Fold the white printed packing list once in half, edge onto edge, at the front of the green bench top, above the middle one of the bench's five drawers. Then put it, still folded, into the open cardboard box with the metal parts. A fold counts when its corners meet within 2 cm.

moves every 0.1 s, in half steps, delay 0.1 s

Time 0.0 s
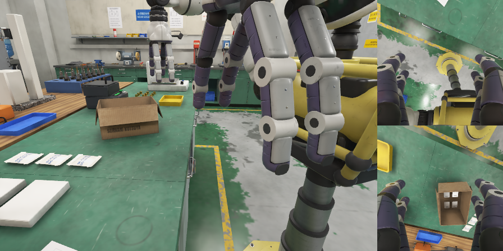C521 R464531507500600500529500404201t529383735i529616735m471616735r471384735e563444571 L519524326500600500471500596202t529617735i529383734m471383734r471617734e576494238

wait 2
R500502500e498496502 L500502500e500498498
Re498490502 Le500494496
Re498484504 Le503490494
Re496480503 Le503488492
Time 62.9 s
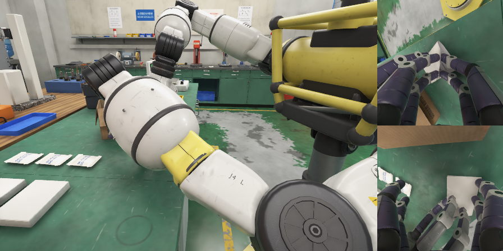C521 R456578426469594489589533532201t529383735i529617734m471617735r471384735e493458546 L471585414525583550465556425000t530511736i529487736m471487736r471510736e535557301

L502492504t499503499i500498499m500499499r500504499
L500492498t499514500i500486500m500487500r500515499
L499494494t500509500i500490500m500490500r500511500
Rm500500501 L495496489m500492500r500508500
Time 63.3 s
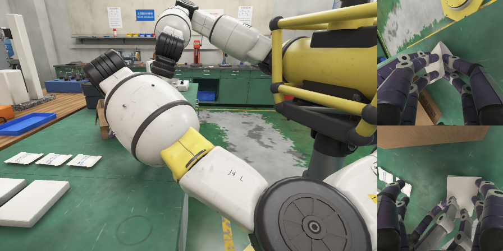C521 R456578426469594489589533532201t529383735i529617735m471617734r471384735e493458545 L472583414525583550465556424009t529517735i529483734m471483735r471517735e535556301

L495498487
L492498481
L489498476t500501500m500499500r500501500
L487496474e498480480
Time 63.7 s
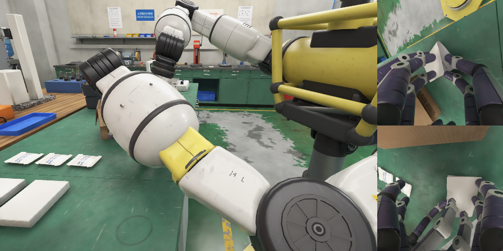C521 R456578426469594489589533532201t529383735i529617735m471617735r471384735e493458545 L471582411525583550465556425024t529525735i529475734m471475735r471525735e535555300

L487496472e497468471
L485496470e499472474
L486496468i500499500m500499500r500501500
L484498468
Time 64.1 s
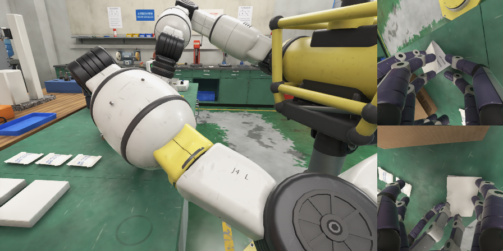C521 R456578426469594489589533532201t529383735i529617735m471617735r471384735e493458546 L468582406525583550465556425025t529526735i529475734m471475735r471526735e535550295

L485498470
Rm500500499 L487498474
L489498476t500501500i500499500m500499500
L492500481
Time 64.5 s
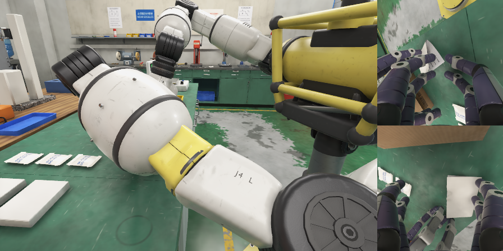C521 R456578426469594489589533532201t529383735i529617735m471617735r471384735e493458545 L465581399525583550465556425026t529526735i529474734m471474735r471526735e535549292

L494500483
hold
Rm500500501 L498500498
hold
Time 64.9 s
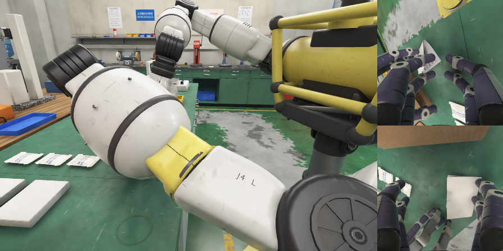C521 R456578426469594489589533532201t529383735i529617735m471617734r471384735e493458545 L463581396525583550465556425028t529527735i529473734m471473735r471526735e535548291

hold
hold
hold
L505488495505506507500t500501500i500499500m500499500r500501500
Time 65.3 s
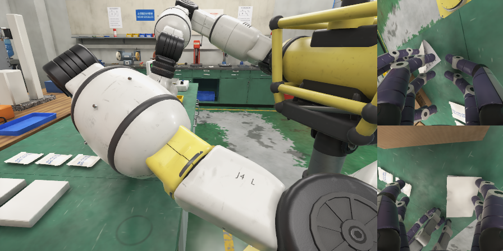C521 R456578426469594489589533532201t529383735i529617735m471617735r471384735e493458545 L463581396525583550465556425028t529527735i529473734m471473735r471526735e535548291

L508478487509512511500t500502500i500498500m500498500r500502500
L512474483510514515500
L514476488512514516500t500502500i500498500m500498500r500502500
L515476490514514516500
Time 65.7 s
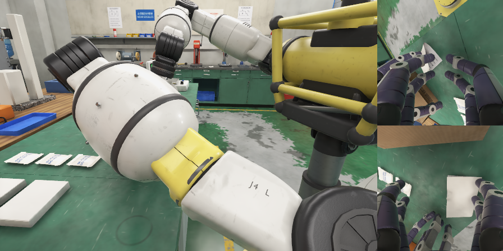C521 R456578426469594489589533532201t529383735i529617735m471617735r471384735e493458546 L465577394522582552454556431031t529528735i529472734m471471735r471528735e537549287

L517476490514516516500
Rm500500499 L521476490514516516500r500501500
Ri500499500 L527476493514516516500
L533478496514516518500
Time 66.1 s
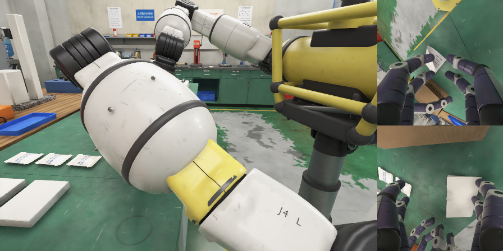C521 R456578426469594489589533532201t529383735i529617735m471617734r471384735e493458546 L469571392517579558440555442033t529529735i529471734m471471735r471529735e541552280

L538478499514516520500
Rm500500501 L542480503514516520500
L542482505516518518500
Ri500500501 L541484509516518520500e528540483
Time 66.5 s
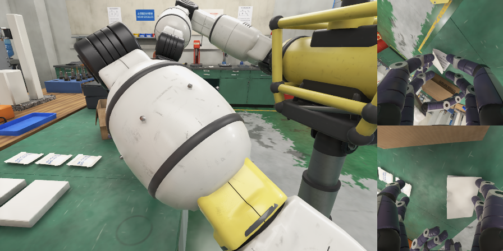C521 R456578426469594489589533532201t529383735i529617734m471617734r471384735e493458546 L477566392511576564425549455033t529529735i529471734m471471735r471530735e547558273

L543490513515516522500
L544492517515514524500
L544494519515514524500
L546498522515514524500
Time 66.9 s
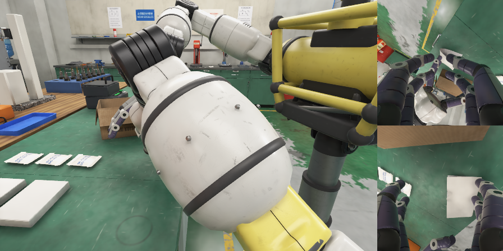C521 R456578426469594489589533532201t529383735i529617735m471617735r471384735e493458546 L486564396505571570413537468033t529529735i529471734m471470735r471530735e554566268

L546500522515514524500
L545504526513514526500
L543508531513512528500
Ri500500499 L542512533513510528500
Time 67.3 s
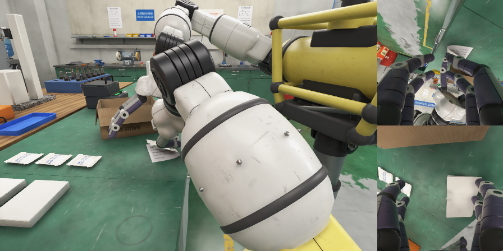C521 R456578426469595489589533532201t529383735i529617735m471617735r471384735e493458546 L496563401498565576404521480033t529529735i529471734m471470735r471530735e562575264

L542512533515510528500e548560502
L538514533513510530500e550560504
L534518532512508532500
L532520534512506532500
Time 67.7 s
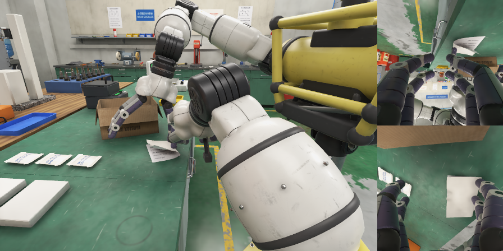C521 R456578426469594489589533532201t529383735i529617734m471617735r471384735e493458546 L504566409489556582401499488033t529529735i529471734m471470735r471530735e571586264

L532522532510504531500
L531522530508504533500
L529524528508502535500
Rm500500499 L527526525508500533500
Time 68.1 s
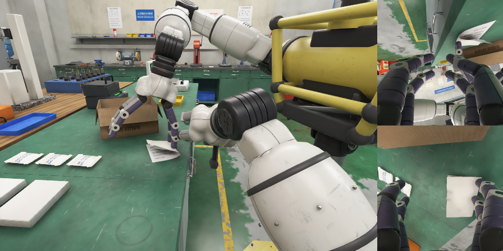C521 R456578426469594489589533532201t529383735i529617734m471617735r471384735e493458546 L510570415479547586404475490033t529529735i529471734m471470735r471530735e582597265

R498502500i500500501 L525530523508500533500
R498494500 L522530521506498533500
R500486500 L520528519504496533500
R500480500i500499500e505496505 L520528517502496534500
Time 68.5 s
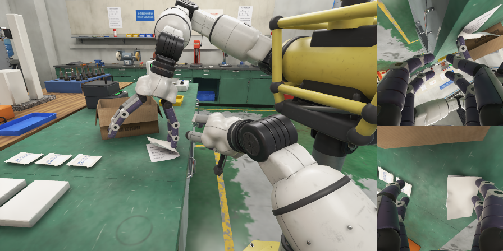C521 R456577426469594489589533532201t529383735i529617735m471617734r471384735e493458546 L515575420468537587413452488033t529529735i529471734m471470735r471530735e596607265

R500478498m500500501e504496502 L519528512500494534500
R501480494e502492496 L515530510500494532500
R502480486e501488488 L513528508500492532500
R503480478e498488480 L513528506498492530500
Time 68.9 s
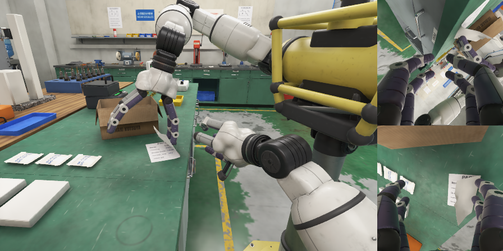C521 R456573425468594488589534531201t529383735i529616735m471617735r471384735e494457547 L518580423457527586429432486033t529529735i529471734m471470735r471530735e611615266

R501482474 L510528503496490530500
R504486470 L508526503494490530500
R508492469 L508524503494490530500
R510498467 L506520501495488528500e580534538
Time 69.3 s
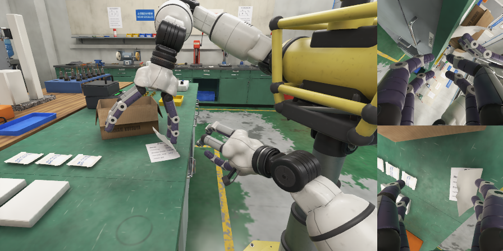C521 R457570419468594489589534531201t529383735i529616735m471617735r471384735e494454542 L519585424446519582447416484033t529529735i529471734m471470735r471530735e626621269

R510502467 L506518499493488525500e590540557
R510508469 L506518499491486525500e597540568
R510512471e485512474 L502518496491486525500e596536570
R508516481e484522486 L504516498491486523500e594532576
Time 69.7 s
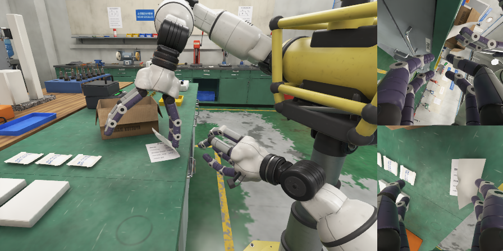C521 R459570413468594489589534531201t529383735i529616735m471617735r471384735e492452534 L520589423436511576466407486033t529529735i529471734m471470735r471530735e643628278

R507520493e487524494 L504514500489486521500e589526577
R506520497e490520499 L502512502489486521500e586522585
R506522499e492518499 L502512502490486519500e593520600
R506524501e494514499 L502512502490484517500e596516608
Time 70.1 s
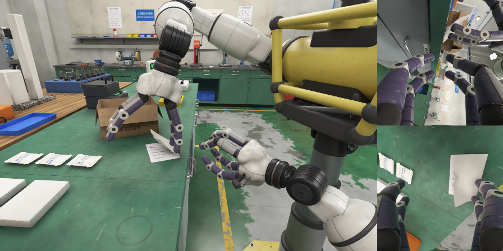C521 R461574411468594489589534531201t529383735i529616735m471617735r471384735e489457532 L520591423428506570484402491033t529529735i529471734m471470735r471530735e660633292

R506520503e494510499 L502508502490484517500e593508610
R504514500e496508500 L500508500490486517500e584502603
R502512500e496508498 L500506500490488515500e570496587
R500510500 L500506500495492509500e544496556
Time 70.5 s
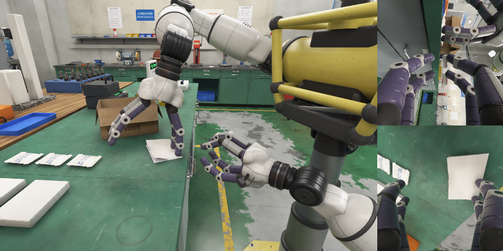C521 R461578411468594489589534532201t529383735i529616735m471617735r471384735e488459532 L520593422422501562497400499033t529529735i529471734m471470735r471530735e678635311

Ri500501500 Le521498529
R498508500m500500499
hold
Rm500501499
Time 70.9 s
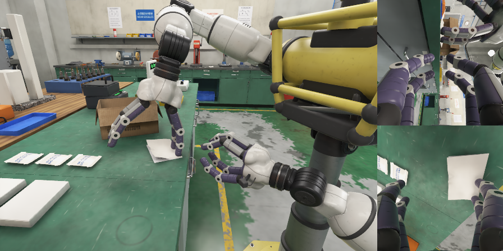C521 R462578411470595489589532532201t529383735i529616735m471616735r471384735e487460531 L520593422420500560500400500033t529529735i529471734m471470735r471530735e683634317

Rm500501500
Ri500502499
hold
hold
R500494500
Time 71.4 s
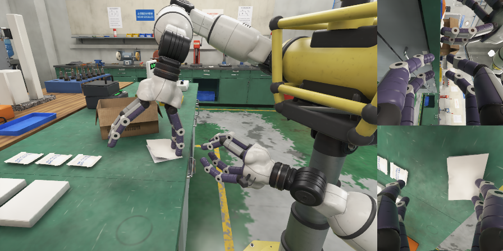C521 R462578411470595490589532532201t529383735i529617735m471617734r471384735e487460531 L520593422420500560500400500033t529529735i529471734m471470735r471530735e683634318

R500484500498500504500
R497478496500496500500
R495484491502494496500i500499500
R491498491503494494500e492514497
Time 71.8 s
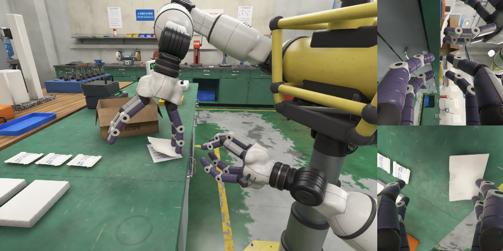C521 R461575410470595489589532534201t529383735i529617734m471617734r471384735e488458532 L520593422420500560500400500033t529529735i529471734m471470735r471530735e683634318

R491512493500496496500e488526499
R492518497500498498500e490522499 L500500502
R498518498e492516499
R502516500
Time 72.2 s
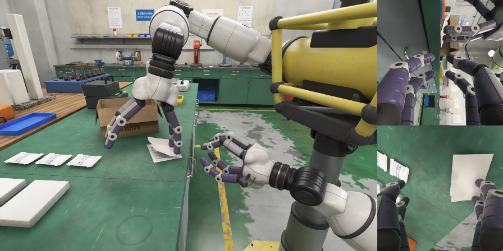C521 R460578409473596489589529536201t529383735i529616734m471617734r471384735e486462531 L520593423420500560500400500033t529529735i529471734m471470735r471530735e683634318

R500512502
R500510502
R500506500
Ri500501500
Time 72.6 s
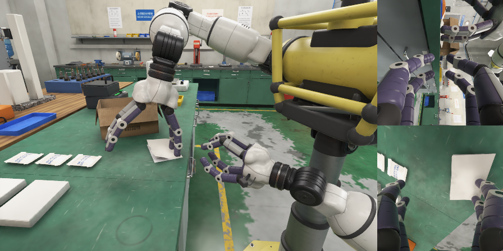C521 R460579409474596489589528536201t529383735i529616734m471617734r471384735e485463531 L520593422420500560500400500033t529529735i529471734m471470735r471530735e683634318

hold
Rm500499500
hold
Ri500500501
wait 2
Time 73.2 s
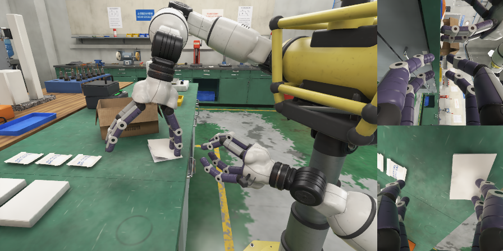C521 R460580409474596490589528536201t529383735i529617735m471617734r471384735e485463530 L520593422420500560500400500033t529529735i529471734m471470735r471530735e683634318

R500498502
R500488502
R500480502
R500476502i500500499
R497478508e506496515
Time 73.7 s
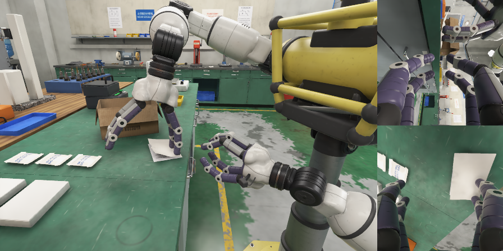C521 R460577409473596489589529536201t529383735i529617735m471616734r471384735e486462531 L520593423420500560500400500033t529529735i529471734m471470735r471530735e683634318

R494478515e506500521
R491480525
R486482531
R486490533
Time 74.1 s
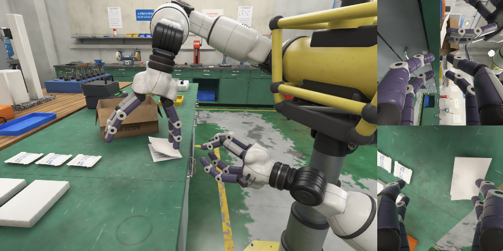C521 R459573412473596489588529536201t529383735i529617734m471616734r471384735e488461535 L520593422420500560500400500033t529529735i529471734m471470735r471530735e683634318

R486494531
R489496527
R491496523
R491498521
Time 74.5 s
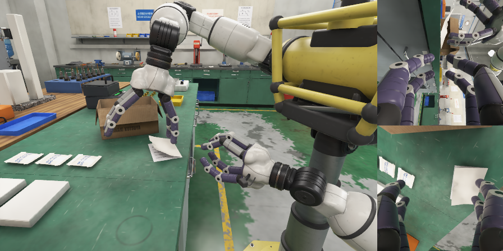C521 R456571419473596489588529536201t529383735i529617734m471616734r471384735e490461542 L520593422420500561500400500033t529529735i529471734m471470735r471530735e683634318

R492498517e509492511
R495498509e508490503
hold
hold
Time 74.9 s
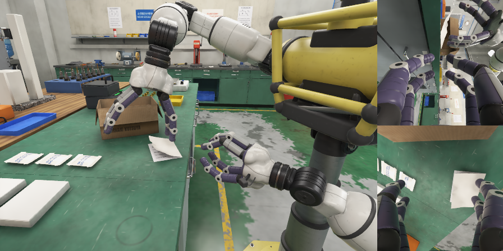C521 R455570422473596489589529536201t529383735i529617734m471616734r471384735e492460545 L520593423420500560500400500033t529529735i529471734m471470735r471530735e683634318

L500500500
R500502502
R499506508500502500500
R498510516500504500500
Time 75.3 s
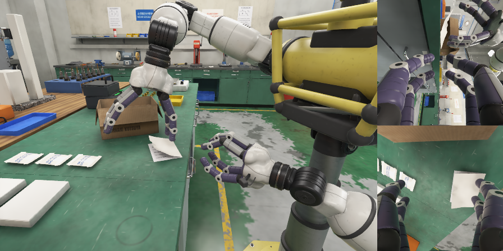C521 R455570423473596489589529536201t529383735i529617734m471616734r471384735e492460545 L520593422420500560500400500033t529529735i529471734m471470735r471530735e683635318

R500516518500506500500
R500520518500508500500
R501522512500506500500
R501524506500504500500
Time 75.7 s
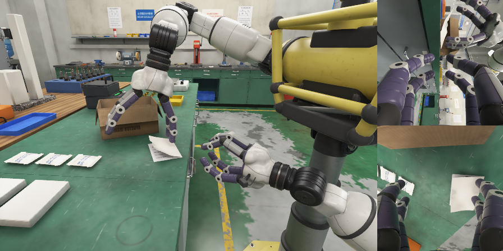C521 R454574426472596490590529532201t529383735i529617734m471616734r471384735e492461547 L520593422420500560500400500033t529529735i529471734m471470735r471530735e683635318

R502524502
R500520498
R500516498e493510495
R500514500e494510499
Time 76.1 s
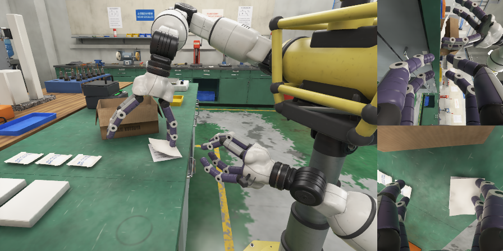C521 R455578427472596491591529531201t529383735i529617734m471616734r471384735e491462546 L520593422420500560500400500033t529529735i529471734m471470735r471530735e683635318

R500510502e496508500
R500510502
R500510502i500500501
Rm500501501
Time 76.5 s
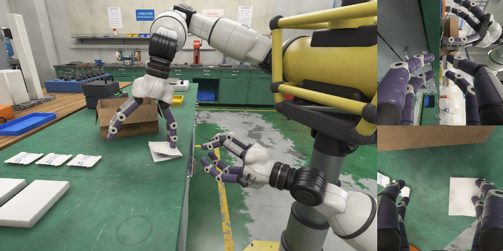C521 R455580427474596491591528531201t529383735i529617734m471616734r471384735e490464546 L520593422420500560500400500033t529529735i529471734m471470735r471530735e683634318

hold
hold
hold
R500496502m500500499
